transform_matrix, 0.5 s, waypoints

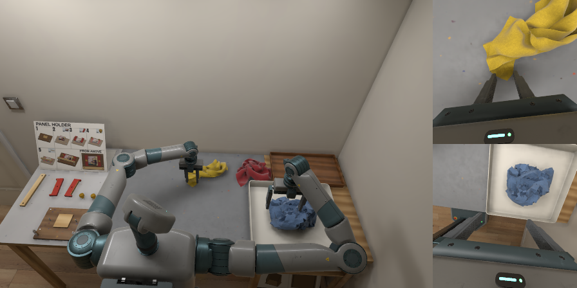R 331 -504 313, 0 0 -100, 0 -100 0, 128. L 664 -60 33, -1 0 -100, -2 -100 0, 48. Base. Camera -354 -232 1349, 71 2 -70, 5 -100 2
right matrix: 1.000 0.000 -0.002 0.331 0.000 -1.000 0.002 -0.504 -0.002 -0.002 -1.000 0.313; gripper: 0.128
left matrix: 1.000 -0.015 -0.007 0.664 -0.015 -1.000 0.000 -0.060 -0.007 0.000 -1.000 0.033; gripper: 0.048
base: 0.000 0.000 0.000

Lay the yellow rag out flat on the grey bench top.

right matrix: 1.000 0.000 -0.004 0.332 0.000 -1.000 0.000 -0.504 -0.004 0.000 -1.000 0.313
left matrix: 0.994 0.107 -0.008 0.666 0.107 -0.994 0.000 -0.060 -0.007 -0.001 -1.000 0.015
